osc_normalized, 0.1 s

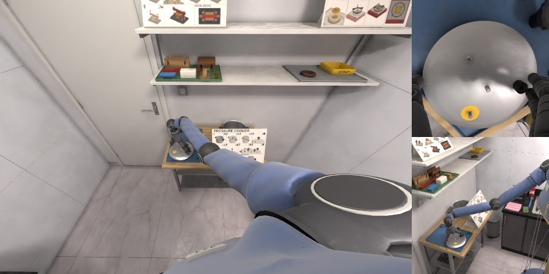R 945 -186 36, -12 -9 -99, -85 -50 15, 152, tips 0 -108 167, 15 95 175, -15 97 175. Base. Head -26 44. Camera 132 -40 953, 64 -31 -70, -44 -90 0

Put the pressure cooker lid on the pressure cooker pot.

[0.002, 0.002, 0.005, 0.000, 0.000, 0.000, -1.00, 0.000, 0.000, 0.000, 0.000, 0.000, 0.000, 0.000, 0.027, 0.000, 0.000, 0.000, 0.000, 0.000, 0.000]
